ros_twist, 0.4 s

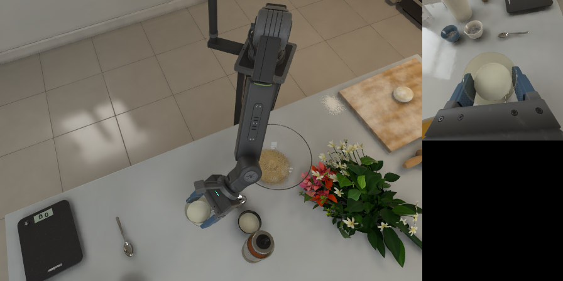R 616 -4 164, 66 -49 -57, -60 -80 0, 68. Camera 748 107 900, -42 -20 -89, -37 93 -3

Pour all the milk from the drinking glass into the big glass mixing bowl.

twist: {linear: {x: -0.196, y: 0.114, z: 0.083}, angular: {x: 0.00, y: 0.01, z: -0.03}}
gripper: {position: 0.058}
